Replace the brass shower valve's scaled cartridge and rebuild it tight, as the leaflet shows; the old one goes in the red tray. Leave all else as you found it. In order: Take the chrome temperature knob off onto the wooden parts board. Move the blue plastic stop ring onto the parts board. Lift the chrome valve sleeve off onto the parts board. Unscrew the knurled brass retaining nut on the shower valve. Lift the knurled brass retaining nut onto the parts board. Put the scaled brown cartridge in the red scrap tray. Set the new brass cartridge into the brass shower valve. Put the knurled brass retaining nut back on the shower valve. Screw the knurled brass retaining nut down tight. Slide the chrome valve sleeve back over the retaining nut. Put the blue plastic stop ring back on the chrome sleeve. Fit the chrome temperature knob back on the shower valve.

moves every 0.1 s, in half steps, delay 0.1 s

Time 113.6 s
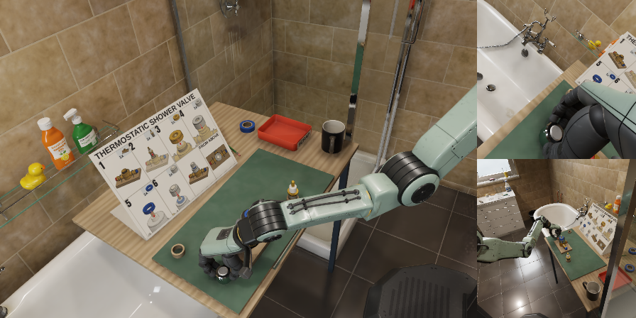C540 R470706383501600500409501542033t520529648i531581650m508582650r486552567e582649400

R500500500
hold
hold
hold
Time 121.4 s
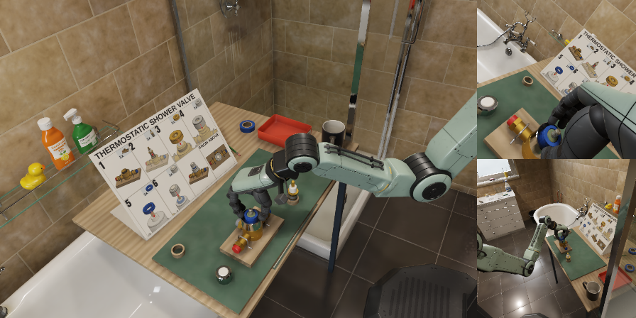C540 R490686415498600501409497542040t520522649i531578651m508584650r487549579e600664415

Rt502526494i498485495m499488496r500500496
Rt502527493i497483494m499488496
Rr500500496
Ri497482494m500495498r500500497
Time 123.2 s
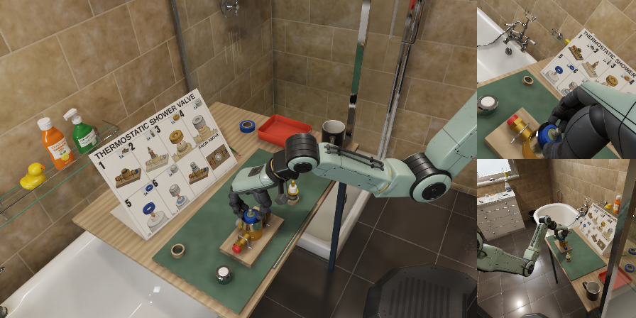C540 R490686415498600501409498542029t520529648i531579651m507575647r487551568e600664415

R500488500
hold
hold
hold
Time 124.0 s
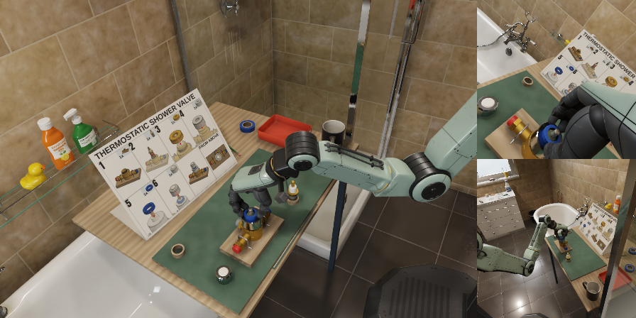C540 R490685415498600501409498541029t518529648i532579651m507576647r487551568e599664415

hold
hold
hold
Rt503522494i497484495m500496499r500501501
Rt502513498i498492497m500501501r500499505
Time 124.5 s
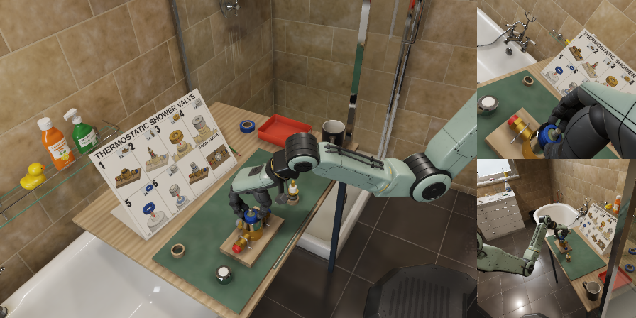C540 R490686415498600501409498542029t518529648i532579651m507576647r487551568e599664415

Rt502503500i499501498m501506502r500497508
Rt501500501i499504499m501507502r500497509
Rt501499500r500499507
Rt501499500m500503501
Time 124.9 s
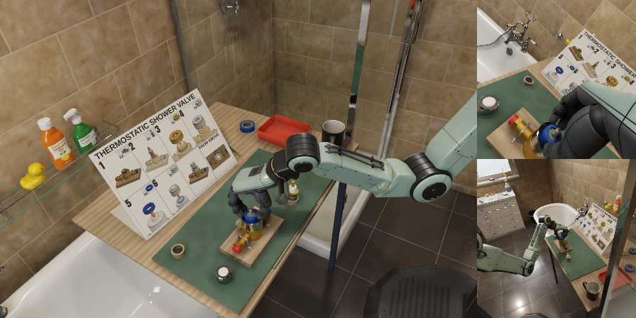C540 R490686414498600501409498541034t519529649i530582650m508582649r487548577e599664415

hold
hold
Rm500499500
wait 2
R499498502
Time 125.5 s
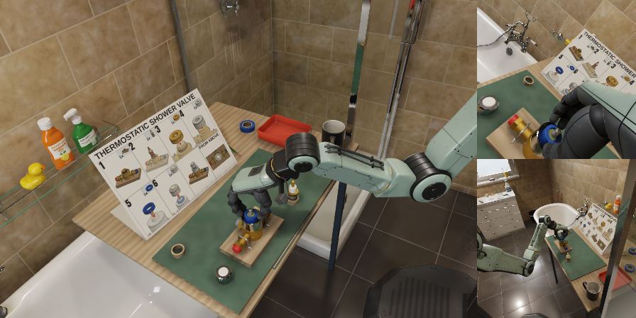C540 R490686415498600501409498541036t520529649i530583650m508583650r487548579e599664415

hold
R500498500t500501500
hold
hold
Ri500498500m500498500
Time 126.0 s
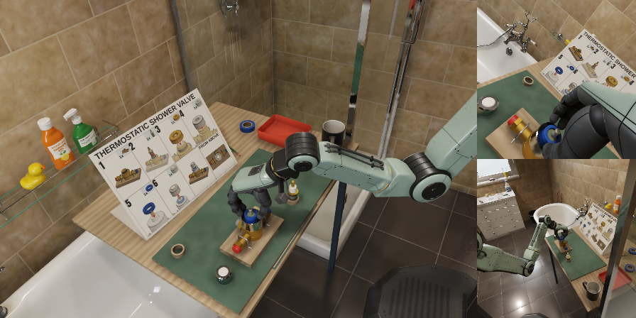C540 R490685415498600501409498541036t520529649i530583650m508583650r487548579e599664415

Ri500495500m500495500
Rm500495500
Ri500495500m500495500
Ri500495500m500499500
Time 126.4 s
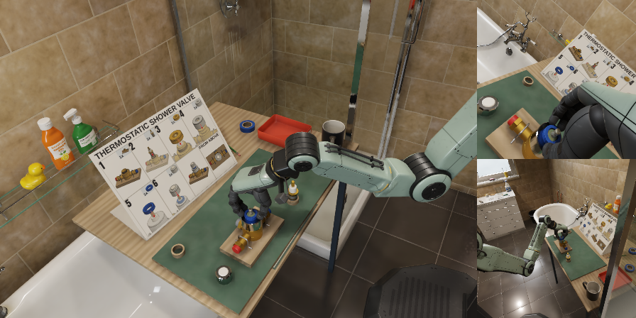C540 R490685415498600501409498541031t520529649i530579650m508579650r487548579e599664415

Rt500503499i500499499m500499499
Rt500509499i500498499m500497499r500500498
Rt501513498i499496499m500495498r500500496
Rt501509498i500496499
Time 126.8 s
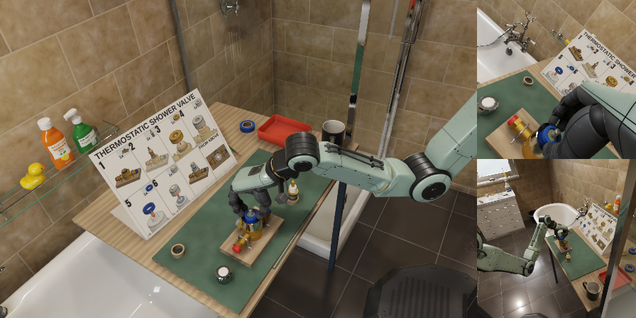C540 R490685415498600501409498541029t520530649i531578650m508578650r487548578e599664415

Rt500509498i499495499m500494498r500500496
Rr500500497
Rt500510498i499495499r500500497
Rt501511498r500501497
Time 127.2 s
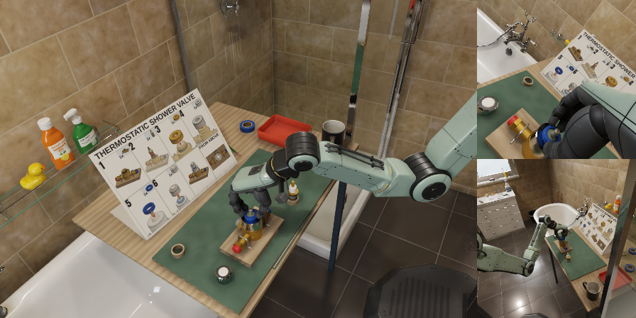C540 R490685415498600501409498542027t520531648i530577650m508577649r487548573e599664415

Rt501509498i500496499m500496499r500500498
Rt500503500i500499500m500499500r500500501
R500502500t500499500i500501500m500501500
hold
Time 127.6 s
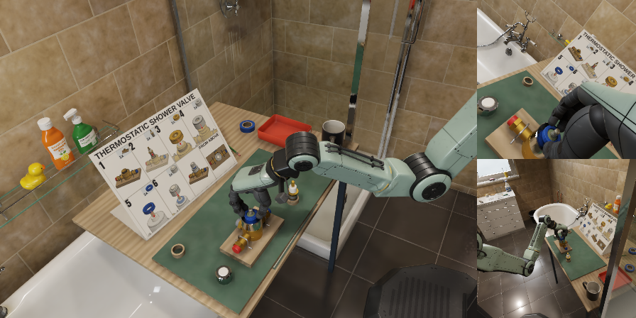C540 R490685415498600501409498542028t520530649i531577650m508577650r487549572e599664415

Rt500499500i500501500m500501500
Ri500501500m500501500
Rt500499500i500502500m500502500
Rm500502500
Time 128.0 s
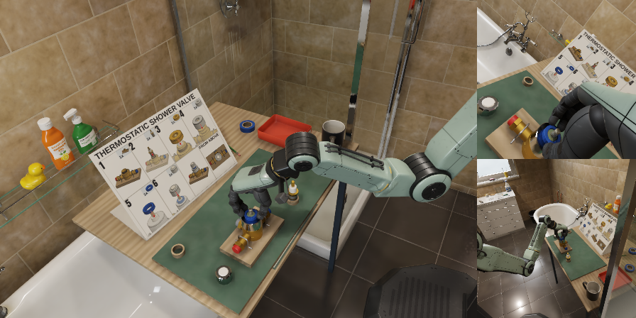C540 R490685415498600501409498541031t520528649i531579650m508578649r487549573e599664415

Rm500502500
Ri500501500r500500501
Rt500501500i500502500m500502500r500500504
R500500500i500502500m500502500r500500505
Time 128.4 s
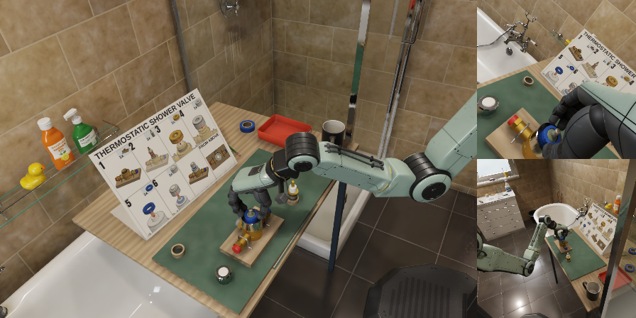C540 R490685415498600501409498541033t520528649i531580650m508581649r487549573e599664415

R500502500r500500505
Rt500501500i500501500
R500502500
hold
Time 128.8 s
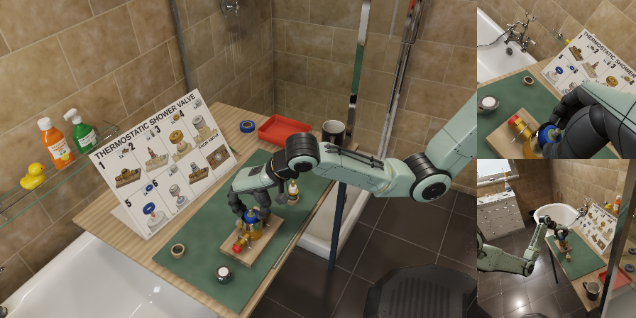C540 R490686415498600501409498541035t520529649i531582650m508582650r487549579e599664415

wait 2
Ri500496500m500497500
Ri500495500m500496500
Ri500495500m500496500
Ri500494500m500495500
Rt500504500i500499500m499500500
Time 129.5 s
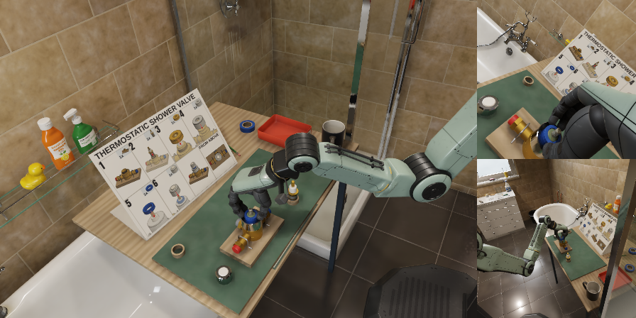C540 R490686415498600501409498541031t520529649i531579650m508579650r487549579e599664415

Rt500508498i499498499m500499499r500500498
Rt501509498r500500496
Rt501509498i499496499m500496499
Rt501507499i500495499r500500497
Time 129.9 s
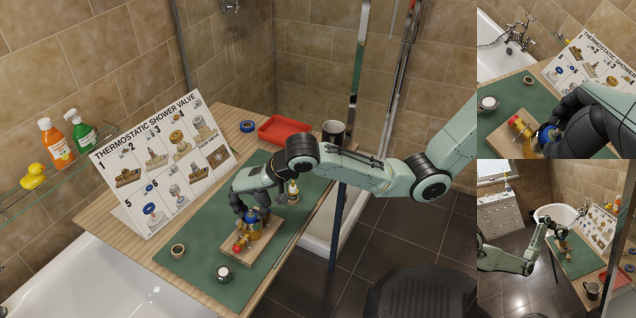C540 R490686415498600501409498541029t519531648i531578650m508579649r487549577e599664415

Rr500500497
Rr500500497
Rt500508499r500501497
R499498502
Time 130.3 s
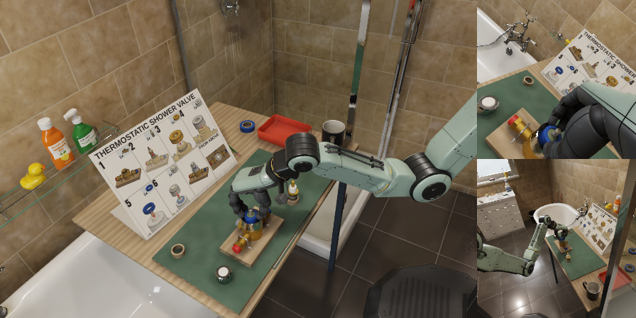C540 R490686415498600501409498541029t520530649i531577650m508578650r487549573e599664415

R499496502r500501498
R500494500
R500494500r500501498
R500494500i499497499m500498499
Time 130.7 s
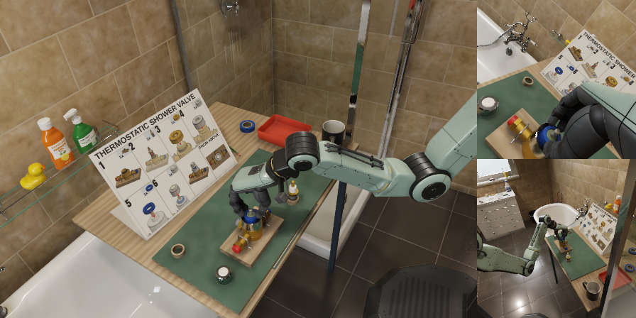C540 R490685415498600501409498541025t519532649i531576650m508577649r487550570e599664415

R500492500t501505499
R500490500t500501500m500499500
R500490500r500500502
R500488500m500499500r500499502
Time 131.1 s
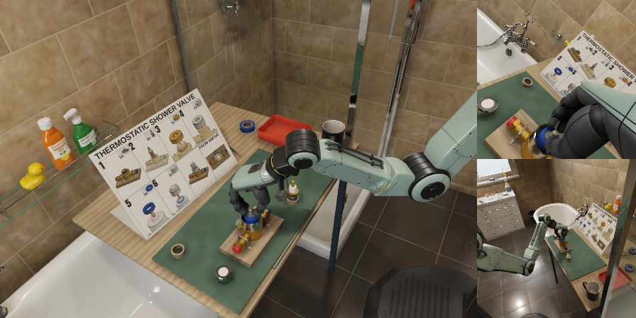C540 R490683415498600501409498541017t520538648i530573649m508575649r487551569e598664415

R500490500t500497501i501503501m500501501r500499505
Rt500501501i501500501m500498501r500498509
Rt500503501i500498501m500497501
Rt500505500i500496500m500495500
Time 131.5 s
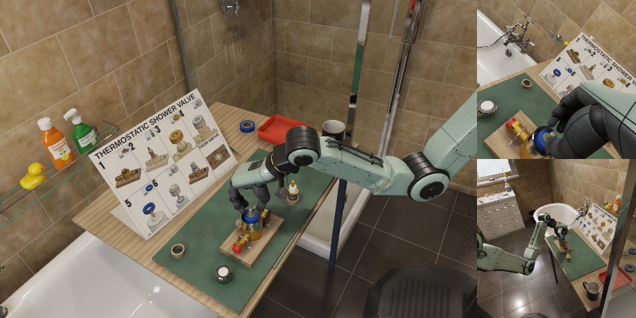C540 R490681415498600501409498541020t520536649i531575650m508575650r487549575e598663415

Rt500506500i500495500m500495500
Rt500506500i500495500m500495500
Rt500505500i500495500m500495500
Rt500500499i500495500m500495500
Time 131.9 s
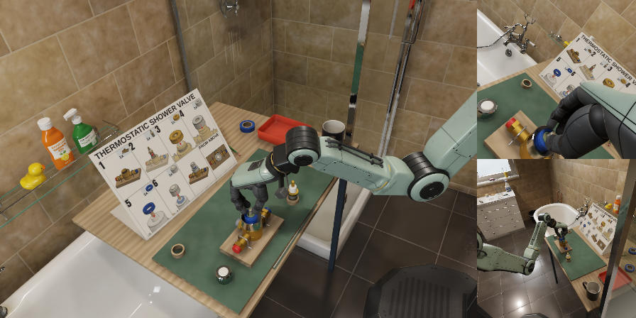C540 R490681415498600501409498541008t520542649i531569650m508569650r487548580e598663415

Rt500499499i500495500m500495500
Rt500500499i500503500m500504500
Rt500497500i500508500m500509500
Rt500493500i500513500m500512500
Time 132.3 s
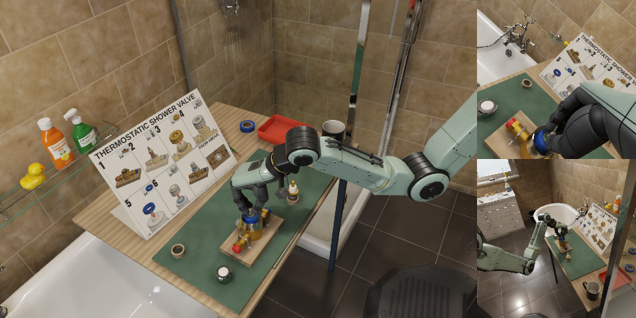C540 R490681415498600501409498541003t520542648i531564650m508565650r487548580e598663415

Rt500489500i500512500m500511500
Rt500489500i500511500m500511500
Rt500489500i500510500m500511500
Rt500492500i500509500m500509500
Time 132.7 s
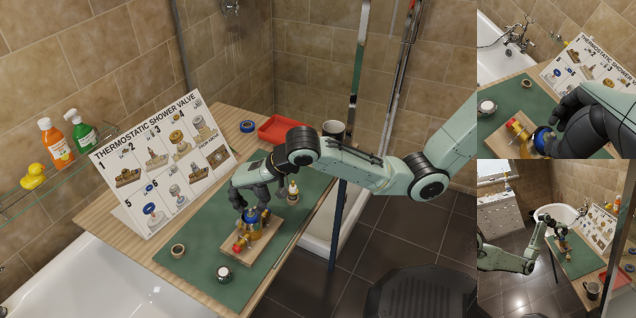C540 R490681415498600501409498541028t520532649i531580650m508579650r487548580e598663415

hold
hold
hold
R500498500
